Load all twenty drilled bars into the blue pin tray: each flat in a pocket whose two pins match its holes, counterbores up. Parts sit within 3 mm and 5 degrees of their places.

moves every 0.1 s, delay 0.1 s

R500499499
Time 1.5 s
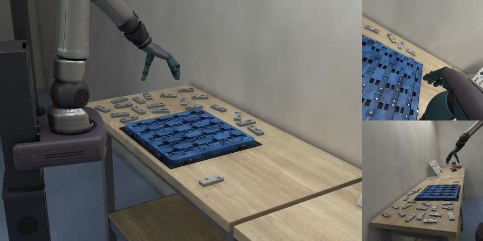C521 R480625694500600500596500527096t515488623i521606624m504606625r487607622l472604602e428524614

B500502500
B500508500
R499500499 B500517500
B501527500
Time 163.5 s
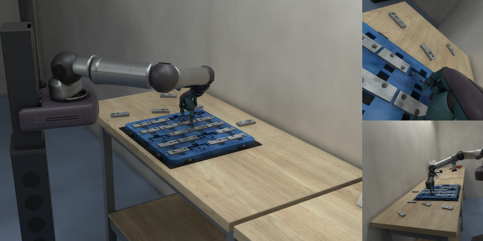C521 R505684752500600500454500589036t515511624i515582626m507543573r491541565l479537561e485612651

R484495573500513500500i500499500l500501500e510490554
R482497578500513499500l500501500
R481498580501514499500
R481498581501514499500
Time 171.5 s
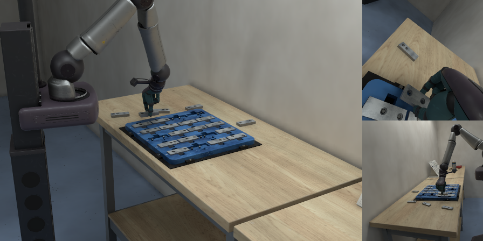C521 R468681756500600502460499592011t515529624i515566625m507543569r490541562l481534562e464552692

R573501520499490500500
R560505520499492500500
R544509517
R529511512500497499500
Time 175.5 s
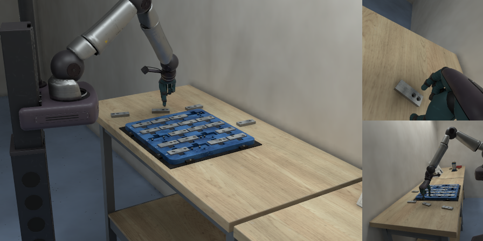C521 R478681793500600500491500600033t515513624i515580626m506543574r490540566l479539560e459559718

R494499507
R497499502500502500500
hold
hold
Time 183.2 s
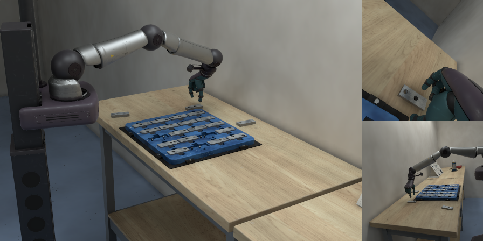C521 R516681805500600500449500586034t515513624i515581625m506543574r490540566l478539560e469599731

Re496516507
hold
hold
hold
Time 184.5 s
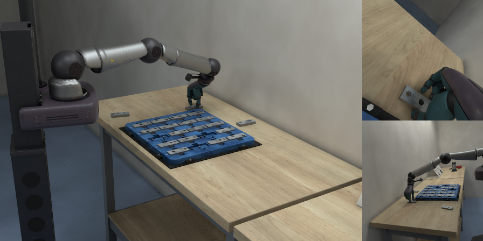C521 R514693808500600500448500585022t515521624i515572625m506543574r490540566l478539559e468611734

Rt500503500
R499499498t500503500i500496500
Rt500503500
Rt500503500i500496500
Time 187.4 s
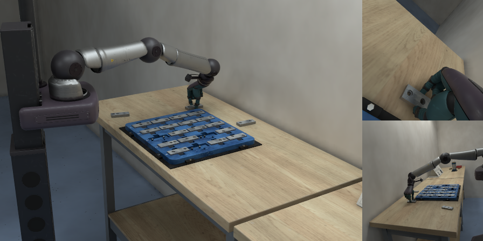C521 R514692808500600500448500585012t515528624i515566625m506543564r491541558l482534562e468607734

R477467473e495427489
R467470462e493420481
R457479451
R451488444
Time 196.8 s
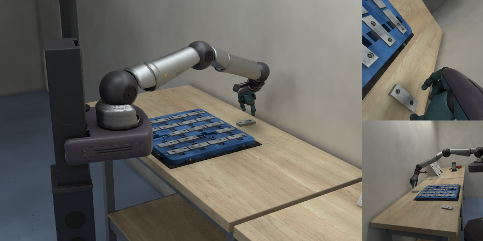C521 R571681759522597511453500589034t515513624i515581625m506543574r490540566l479539560e514600674

hold
hold
R495512500t500505500i500495500
R492525501
R491533501i500495500
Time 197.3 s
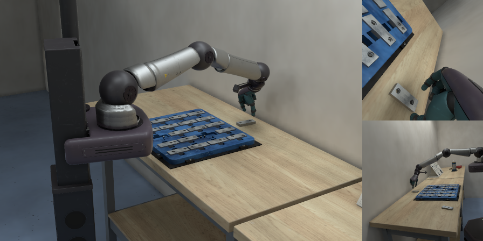C521 R570684759522597511453500589029t515517624i515577625m506543574r490540566l479539560e514601674

R493532501t500504500i500495500
R496523500i500495500
R497515499t500503500i500495500
R498508499t500503500i500495500
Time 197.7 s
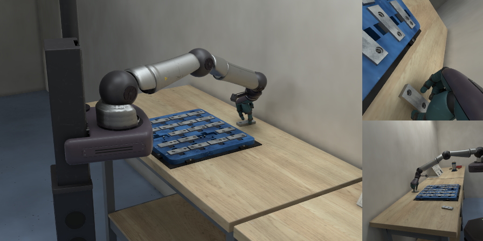C521 R569693760522597511454500589022t515520624i515572625m506543574r490540566l479539560e514607675

Rt500503500i500495500
Rt500503500i500495500
Rt500504500i500495500
Ri500495500
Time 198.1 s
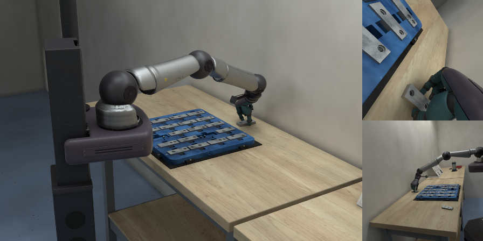C521 R568694760522597511453500589017t515523624i515568626m506543574r490540566l479539560e514608675

Rt500504500i500499500
Rt501515497i503484495m500501499r500501499l500500499
Rt503531489i506468486m500500497r500500497l501500497
Rt504537484i507462481l503496501
R499499498l503497501
Rl502497502
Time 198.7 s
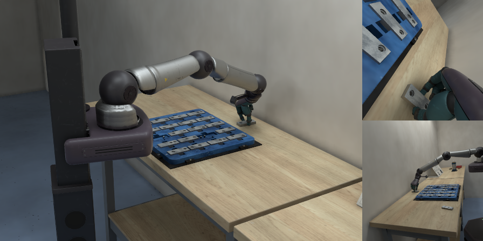C521 R568694760522597511453500589012t516527624i515565625m506543571r490540564l480537559e514608675

Rl502498503
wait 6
R499493498
R498486498
R492476495
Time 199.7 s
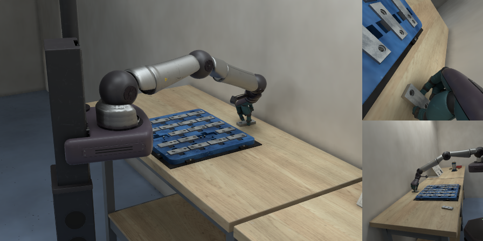C521 R568693759522597511453500589012t516527624i515565625m506543571r490540564l481534562e514608675

R483468490e495448495
R468467482e493430490
R454470474e489422485
R440480466500499501500
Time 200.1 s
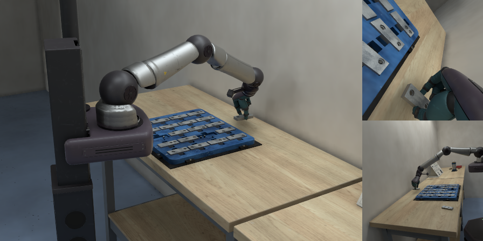C521 R562684756522597512454500589012t516527624i515565625m506543571r490540564l481534562e512588672

R431488461
R426495458500498501500
R424498457e491450471
R424499457499498500500e495458468
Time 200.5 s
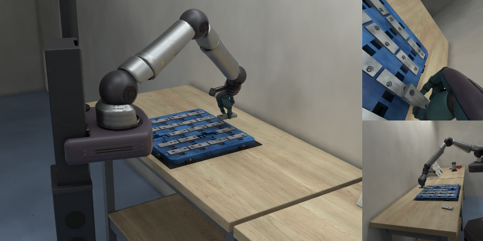C521 R541681744522597513453499588012t516527624i515565625m506543571r490540564l481534562e508568665

R424500457
R424500457499498500500
R424500457
R427500458e533501447
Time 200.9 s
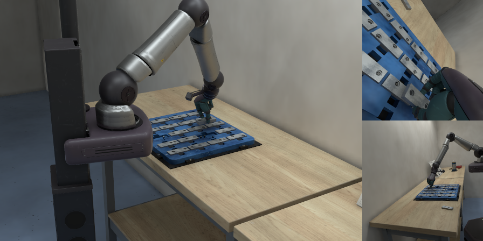C521 R518682732522597513452500587012t516527624i515565625m506543571r490540564l481534562e510559653

R429501459499498501500e553526434
R430500459e563550428
R429497460
R432496463501498500500
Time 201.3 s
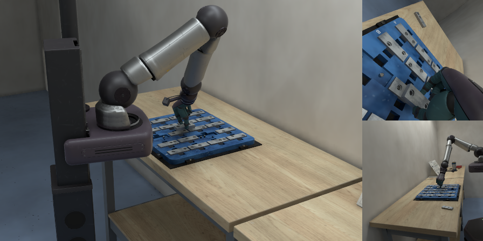C521 R497683719521597511450501587012t516527624i515565625m506543571r490540564l481534562e527570633

R438497468
R451502474
R464508481
R478509487
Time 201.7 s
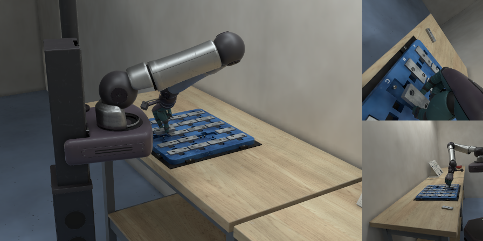C521 R481683711521597512449500586012t516527624i515565625m506543571r490540564l481534562e534583626

R488506493
hold
R497500498500499500500
hold
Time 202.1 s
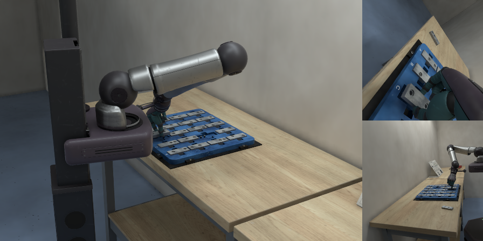C521 R477685709521597512449500586012t516527624i515565625m506543571r490540564l481534562e536590625

hold
R499502499
R500504500500499500500
R500505500
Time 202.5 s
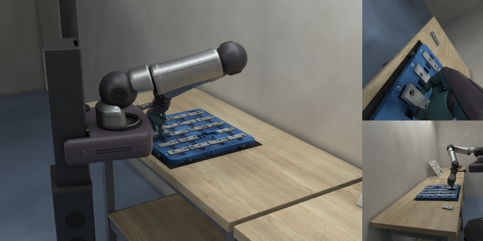C521 R477686709521597512448500586012t516527624i515565625m506543571r490540564l481534562e537590626

R500505500
R499505499
R499506499
R499507499
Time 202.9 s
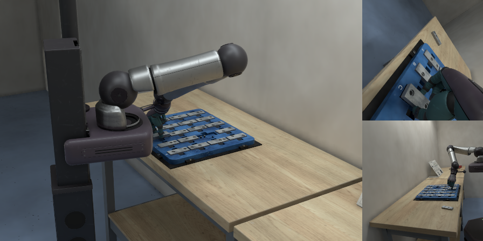C521 R477687709521597513448500585012t516527624i515565625m506543571r490540564l481534562e537592626

R499508499
hold
hold
hold
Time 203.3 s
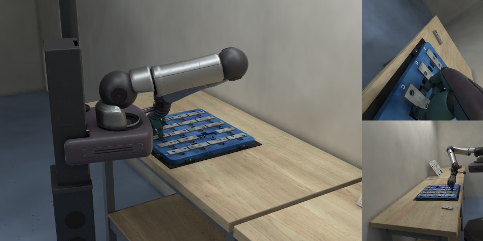C521 R477690709521597513448500585012t516527624i515565625m506543571r490540564l481534562e537595626

hold
R500501498t503527490i505471488l501500500
Rt501510497i502490497l501500500
Rt500499500i500501500l500500501
R499499498t500497500i500503500l500501500
R499494499t500495500i500504500l501500500
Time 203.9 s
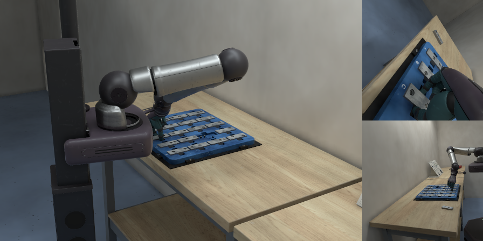C521 R477690709521597513448500585015t516525624i515568625m506543571r490540564l480534562e537595626

R498489500t500485500i500514500m500500502r500500501l500502499
R494481508500501500500t500488500i500514499r500500502
R489477517500502501500i500508500m500500503l499504497
R480478533499504502500l499503498e487482539
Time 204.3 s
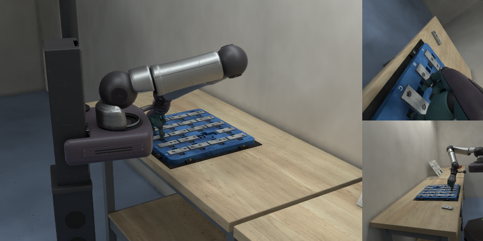C521 R476686711521597512449500586034t516513624i515582625m506543573r490540565l480536561e536591628

R471483547498505504500t499500500r500500501
R463489561497507505500l500501500
R457494570497508506500m500501500l500501500
R454497575497509507500
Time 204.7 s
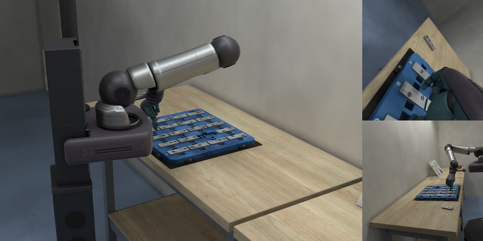C521 R467682727517598508454500589034t515513624i515581626m506543574r490540566l479538560e530589646

R452497577498509507500
R452498577498509507500e458521569
R451498578498509507500e454523565
R452498578498509507500e450525561
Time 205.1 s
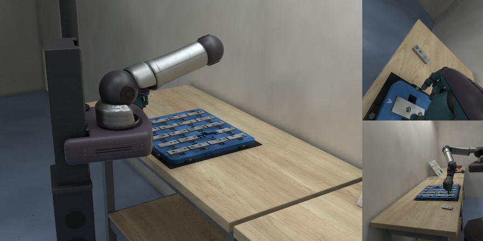C521 R452681751510599504463500593034t515513624i515581626m506544574r490540566l478539560e518594668

R452499577498509507500e447526556
R456499570499508507500e447524549
R462499562499507506500e451523540
R471499547500506505500e460519530
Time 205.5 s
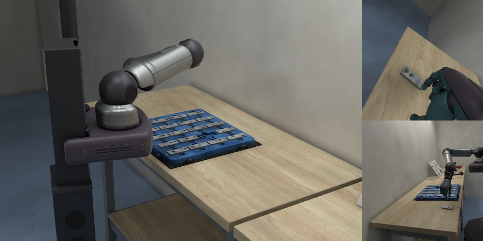C521 R439682771504600500470501595034t515513624i515581626m506544574r490540566l478539560e506600681

R480499533500504503500e470516521
R488499519
hold
hold
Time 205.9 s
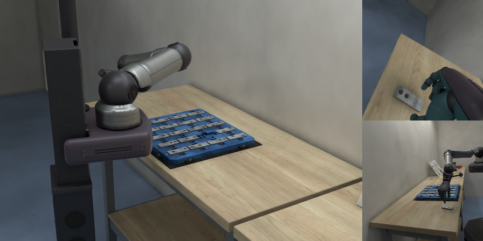C521 R433681782500600499474501597034t515513624i515581626m506544574r490540566l478539560e495605689

hold
hold
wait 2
R497512501t500505501i499495500
R495525504500501500500
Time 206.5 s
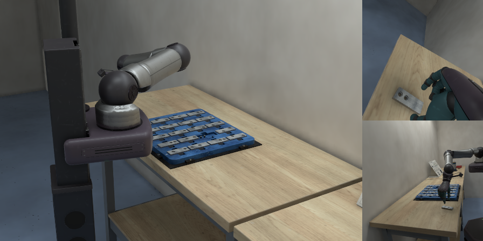C521 R433682782500600500474500597033t515514624i515580626m506544574r490540566l478539560e495605689

R494533504i500495500
R494533504t500504500i500494500
R496524501t500504500i500494500
R498516500t500505500i500494500
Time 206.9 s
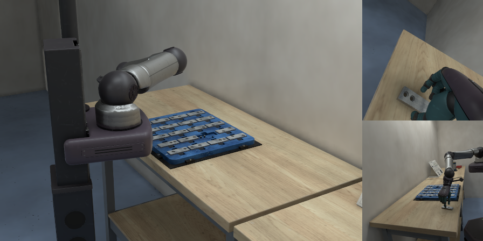C521 R431692784500600499475501597024t515520625i515572626m506544574r490540566l478539560e491611691

Rt500505500i500494500
Rt500506500i500494500
Rt500506500i500494500
Rt500506500i500498500
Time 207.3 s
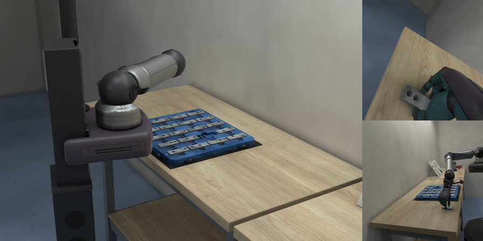C521 R431694784500600500475500597016t515525625i515567626m506544574r490540566l478539560e491611691

Rt502517495i503483495m500500499r500500499l501501499
Rt504533487i506467486m500500497r500500497l501500497
Rt506544477i509456475l501500497
Rt505542478m500500497r500500497l501500497
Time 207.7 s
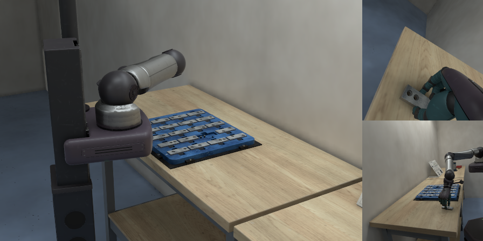C521 R431694784500600500475500597012t515528624i515566626m506544572r490540564l479539558e491612691

Rt505543478i509455474m500500497r500500498l503497502
hold
Rt505541479
Rl502498504
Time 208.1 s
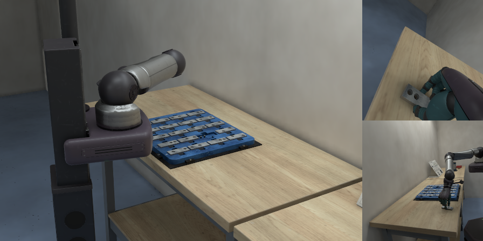C521 R431694784500600500475500597011t516529624i515567626m507544569r490540562l481536559e491612691

hold
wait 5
R500494499e501501499
R501487498e504498498
R507477493
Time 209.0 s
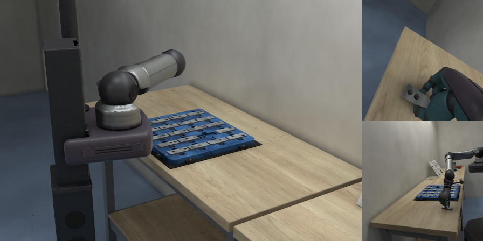C521 R431693784500600500475500597011t516529624i515567626m507544569r490540562l481534562e491611691

R516469486500498500500
R532467475500497500500
R546471465500496500500e549480467
R560480455500495500500
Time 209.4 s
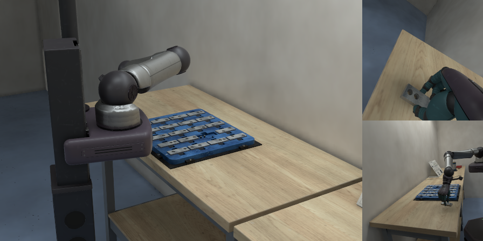C521 R435686781500600500474500597011t516530624i515567626m507544569r490540562l481534562e497607688

R568489449500494500500
R573495445500493500500e560491440
R574498444500493500500e556497436
R575499443499493500500e552501431
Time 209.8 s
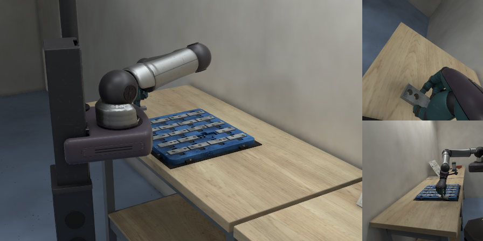C521 R457681765500600500468500595011t516530624i515567626m507544569r490540562l481534562e519601668

R575499443499493500500e547503427
R575500442499493501500e542508423
R575500442500493501500e536512421
R575499443500494501500e530517420
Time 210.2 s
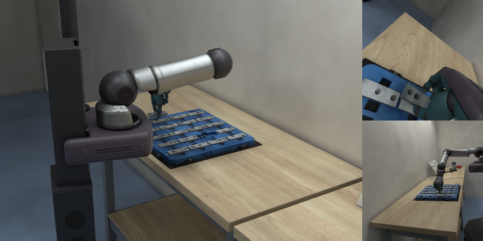C521 R480681748500600500461500592011t516530624i515567626m507544569r490540562l481534562e533603646

R575499443500494500500e523521422
R575499443499493500500e518523425
R574499444500493500500e511524429
R568501448500493500500e505525439
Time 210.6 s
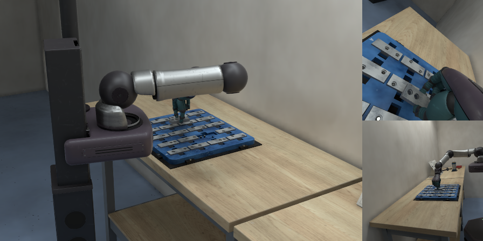C521 R503681732500600500455500589011t516530624i515567626m507544569r490540562l481534562e539609622

R560503454500494500500e501523449
R546508464
R533512475500497500500
R519510485
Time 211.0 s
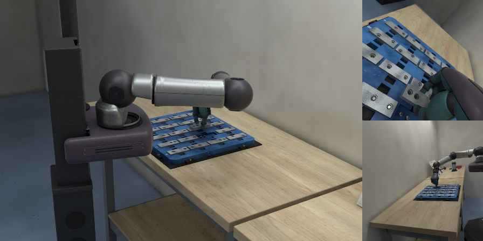C521 R521683718500600500450499587011t516530624i515567626m507544569r490540562l481534562e540616608

R509506492
hold
hold
hold
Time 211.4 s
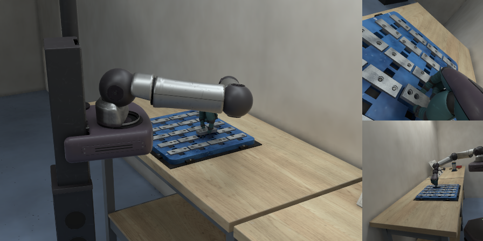C521 R525685716500600500449500586011t516530624i515567626m507544569r490540562l481534562e539617607

hold
R501501499
R501503498
R501504498500499500500
R500505498
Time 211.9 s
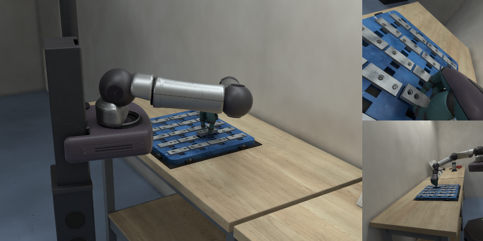C521 R525686716500600500449500586011t516530624i515567626m507544569r490540562l481534562e539617607

R500505499
R499506499
R499507499
R499507499
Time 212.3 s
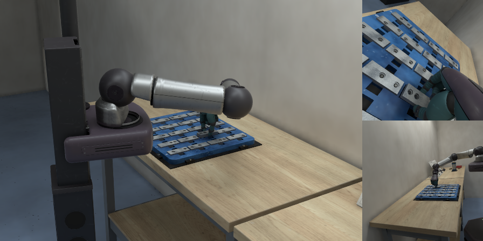C521 R525688716500600500448500586011t516530624i515568626m507544569r490540562l481534562e539618607

R500506499
hold
hold
hold
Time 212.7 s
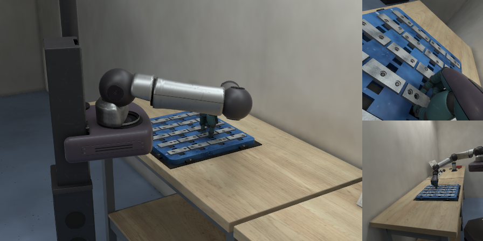C521 R525690716500600500448500586011t516530624i515568626m507544569r490540562l481534562e539619607

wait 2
R499500499t502522492i504474491l500500501
Rt499500500i500499500l500501500
Rt500498500i500502500l501500500
R500498498t500497500i500504500l501500500
R500494499t500489500i500510500m500500501r500500501l500501499
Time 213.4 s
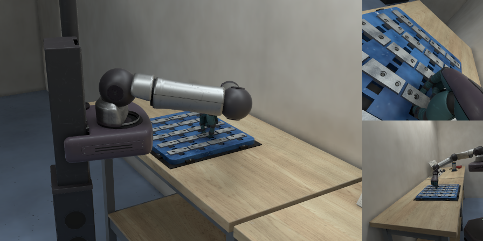C521 R525690716500600500448500586015t516527624i515570626m507544569r490540562l481534562e539619607

R500487499t500483500i500515499m500500503r500500502l499502499
R500476498t499487500i499509499m500500504e501489497
R503463495t499489500i499503499m500500504r500500502l499503498e501483494
R508447490t500497500i500499500r500500502l500503499e501474489
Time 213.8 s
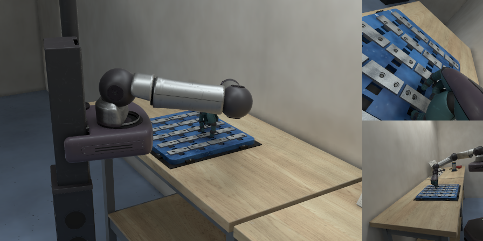C521 R526686715500600500448500586035t515513624i515582625m507544572r490540564l479536561e539616606

R513434485t500501500i500498500r500500502l500502499e500470483
R520426478l500501500
R525424472
R527434471e495472475
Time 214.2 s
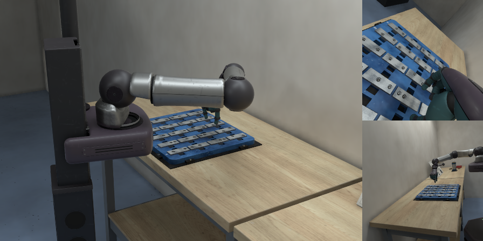C521 R530667711500600500448500586034t515513624i515580625m507544574r490540566l479539560e539606600

R524446473e495479479
R517465481e497488489
R509480489e498493493
Re499497497
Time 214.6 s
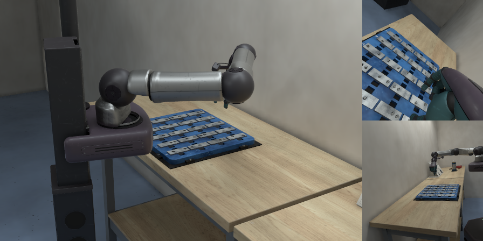C521 R537651704500600501448499586034t515513624i515580625m507544574r490540566l479539560e538601595

hold
hold
hold
hold
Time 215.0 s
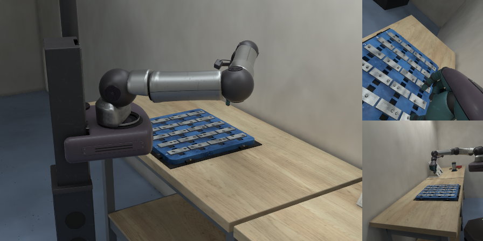C521 R538650703500600500448500586034t515513624i515580625m507544574r490540566l479539560e538601595

hold
R499500500
hold
hold
